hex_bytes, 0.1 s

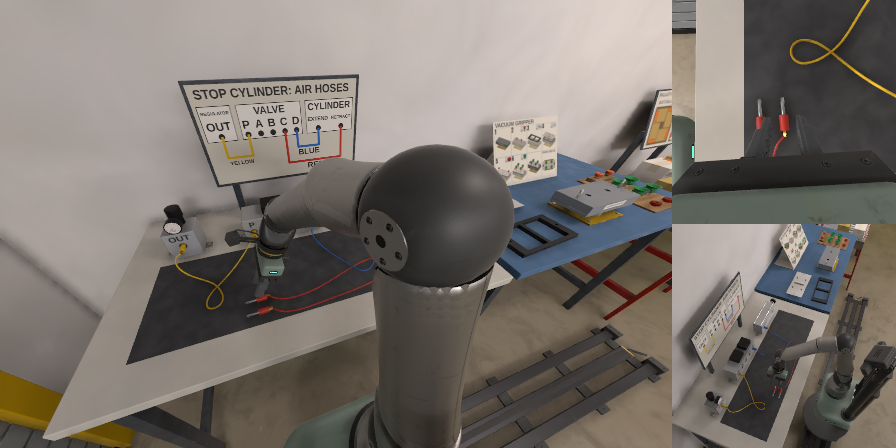R -200 487 350, -39 91 -16, -38 0 92, 31. Base. Head -18 39. Camera 1398, 0 63 78, 100 0 0

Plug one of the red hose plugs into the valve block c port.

7B87FC88F800800800B71800800800800800
